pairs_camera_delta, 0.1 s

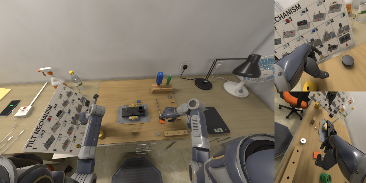R 205 206 696, 0 64 77, -98 -14 12, 10, tips 17 29 106, 18 65 108, 6 44 73, -10 40 66, -22 40 59. L -329 185 700, -2 42 91, 100 -6 5, 55, tips 16 1 124, 15 -95 126, 6 -43 74, -10 -40 66, -21 -39 60. Base. Head -4 50. Camera 759, 0 -64 -77

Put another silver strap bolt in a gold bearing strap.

R: position x=+42 y=+28 z=-12 rotation rx=-0.5 ry=+0.2 rz=-0.4 grip=+1 thumb thumb_x=+0 thumb_y=+0 thumb_z=+0 index index_x=+0 index_y=-1 index_z=+0 middle middle_x=+0 middle_y=+0 middle_z=+0 ring ring_x=+0 ring_y=+0 ring_z=+0 little little_x=+1 little_y=-1 little_z=+1 | L: position x=+0 y=+0 z=+0 grip=+1 thumb thumb_x=+0 thumb_y=+0 thumb_z=+0 index index_x=+0 index_y=+0 index_z=+0 middle middle_x=+0 middle_y=-1 middle_z=-1 ring ring_x=+0 ring_y=+0 ring_z=+0 little little_x=+0 little_y=+0 little_z=+0 | base forward=+0 left=+0 turn_left=+0.0
